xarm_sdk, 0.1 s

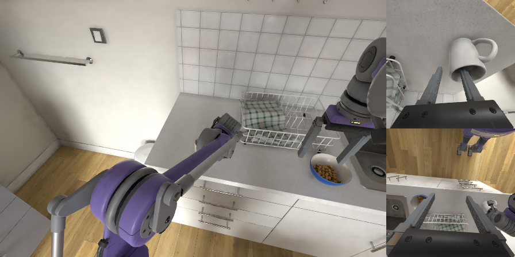R 388 -228 340, 0 0 -100, 0 100 0, 80. L 608 66 78, 44 25 -87, -50 87 0, 42. Camera 37 18 707, 71 16 -69, 22 -98 0
right.set_servo_cartesian([388.4, -228.0, 339.7, 180.0, 0.2, -180.0])
right.set_gripper_position(850)
left.set_servo_cartesian([608.4, 65.6, 78.0, -179.8, 30.0, -150.1])
left.set_gripper_position(446)

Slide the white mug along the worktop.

right.set_servo_cartesian([388.5, -228.0, 339.7, 180.0, 0.2, -180.0])
left.set_servo_cartesian([608.7, 65.6, 77.8, -179.8, 30.0, -150.1])
left.set_gripper_position(372)
